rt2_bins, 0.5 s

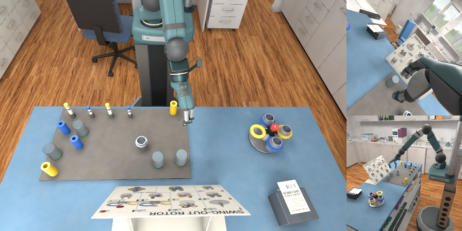R 601 130 230, 1 0 -100, 98 21 1, 51, tips 15 14 125, 22 80 126, 4 80 125. Base. Camera 1039 51 862, -56 5 -83, 2 100 4

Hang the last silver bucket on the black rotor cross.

0 144 39 118 129 130 85 118 128 128 128 128 128 128 128 128 128 128 128 128
